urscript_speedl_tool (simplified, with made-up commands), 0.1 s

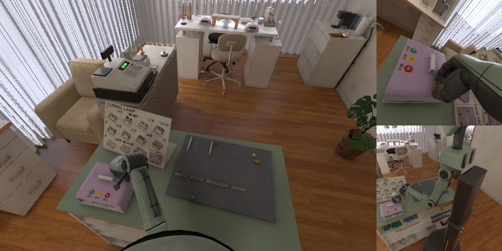R -315 811 437, -2 100 2, -82 -3 58, 27, tips 19 33 149, 31 79 150, 8 79 150, -13 48 80. Base. Camera 921, 0 72 70, 100 0 0

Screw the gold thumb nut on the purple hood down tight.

speedl(in_tool([-0.001, 0.001, -0.005, -0.01, 0.06, -1.12]), a=5)
rq_move(195)
set_thumb([0.000, 0.000, 0.000])
set_index([0.000, 0.000, 0.000])
set_middle([0.000, 0.000, 0.000])
set_ring([0.000, 0.000, 0.000])
set_base([0.000, 0.000, 0.00])
